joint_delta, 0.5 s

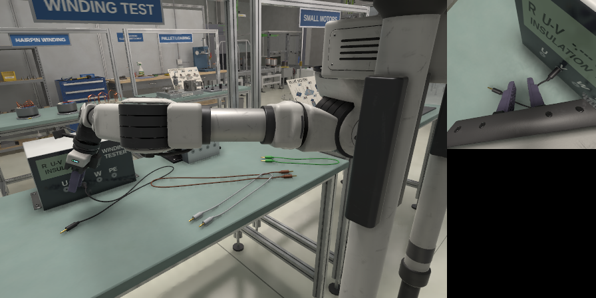R joints -66 96 99 71 -75 -71 -66, 833 397 91, 24 36 -90, 83 -55 0, 25. Torso joints 671. Base. Camera -5 483 442, 75 -57 -34, -62 -78 -5

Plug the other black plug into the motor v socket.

R546504532430497375185500
